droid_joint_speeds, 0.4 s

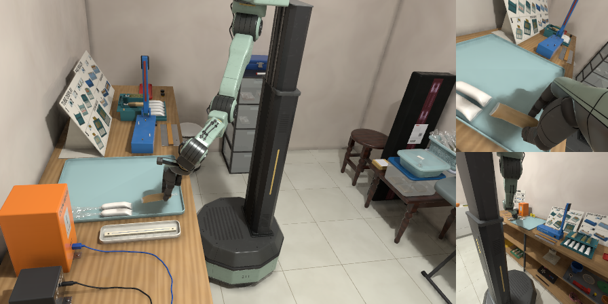R joints -64 42 52 -28 -112 148, 446 494 66, 25 14 -96, 10 -99 -12, 9, tips 19 37 148, 21 77 150, 8 54 76, -14 52 67. Torso joints 672. Base. Camera 475 1508 836, -21 -84 -50, -98 18 9

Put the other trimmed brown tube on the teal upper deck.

[0.05, -0.50, 0.86, -0.22, 0.12, -0.72, 1.00, 0.002, 0.018, -0.009, 0.003, -0.017, -0.007, 0.000, 0.000, 0.000, 0.000, 0.000, 0.000, 0.000, 0.000, 0.000, 0.000]
